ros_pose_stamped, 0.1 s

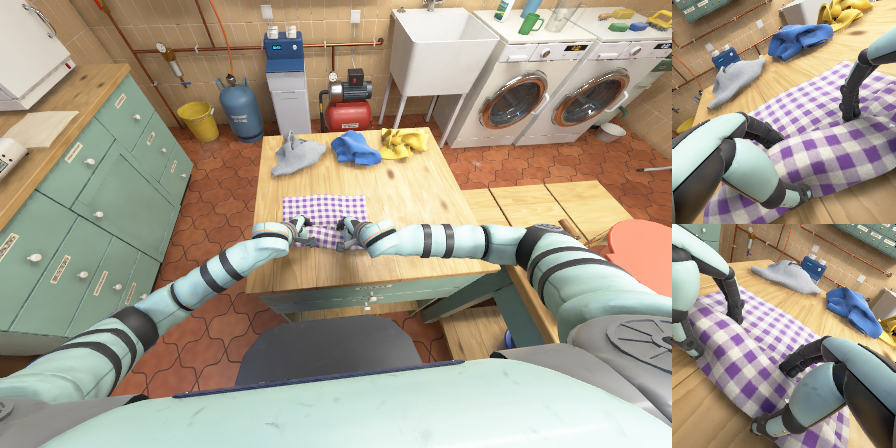R 411 -58 837, 0 34 -94, 100 0 0, 57, tips 13 5 105, 18 74 106, 4 76 105. L 428 35 838, 0 -35 -94, -100 0 0, 46, tips 13 -13 104, 17 -69 106, 3 -75 105. Base. Head -6 54. Camera 96 -8 1425, 53 -6 -85, -10 -100 1
right_pose: {position: {x: 0.4115, y: -0.0583, z: 0.8370}, orientation: {x: -0.697, y: -0.696, z: -0.124, w: 0.122}}
right_gripper: {position: 0.0572}
right_thumb: {thumb_x: 0.0128, thumb_y: 0.0054, thumb_z: 0.1051}
right_index: {index_x: 0.0175, index_y: 0.0740, index_z: 0.1055}
right_middle: {middle_x: 0.0035, middle_y: 0.0763, middle_z: 0.1051}
left_pose: {position: {x: 0.4277, y: 0.0346, z: 0.8382}, orientation: {x: 0.696, y: -0.696, z: 0.123, w: 0.126}}
left_gripper: {position: 0.0459}
left_thumb: {thumb_x: 0.0129, thumb_y: -0.0134, thumb_z: 0.1045}
left_index: {index_x: 0.0173, index_y: -0.0688, index_z: 0.1055}
left_middle: {middle_x: 0.0034, middle_y: -0.0751, middle_z: 0.1055}
base: {forward: 0.0000, left: 0.0000, turn_left: 0.000}
head: {pan: -0.100, tilt: 0.949}

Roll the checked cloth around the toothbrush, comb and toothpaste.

right_pose: {position: {x: 0.4113, y: -0.0588, z: 0.8367}, orientation: {x: -0.697, y: -0.696, z: -0.124, w: 0.122}}
right_gripper: {position: 0.0559}
right_thumb: {thumb_x: 0.0128, thumb_y: 0.0042, thumb_z: 0.1046}
right_index: {index_x: 0.0176, index_y: 0.0719, index_z: 0.1057}
right_middle: {middle_x: 0.0035, middle_y: 0.0741, middle_z: 0.1051}
left_pose: {position: {x: 0.4266, y: 0.0346, z: 0.8378}, orientation: {x: 0.696, y: -0.696, z: 0.123, w: 0.126}}
left_gripper: {position: 0.0414}
left_thumb: {thumb_x: 0.0128, thumb_y: -0.0148, thumb_z: 0.1039}
left_index: {index_x: 0.0173, index_y: -0.0669, index_z: 0.1054}
left_middle: {middle_x: 0.0034, middle_y: -0.0710, middle_z: 0.1055}
